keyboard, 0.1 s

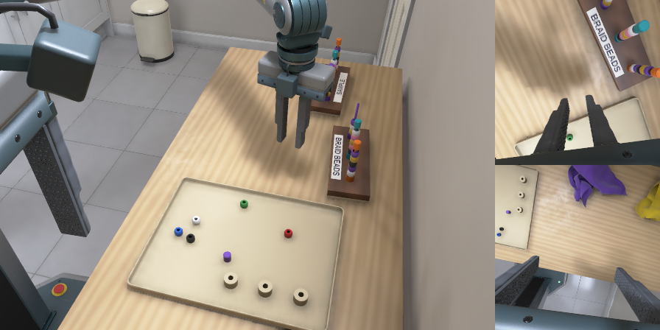R -161 286 171, 0 100 0, -18 0 -98, 128. L 87 544 676, 1 100 0, 87 -1 -49, 29. Base. Camera 655, 0 68 74, 100 0 0

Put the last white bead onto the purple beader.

L> a20 f7 s14 e1
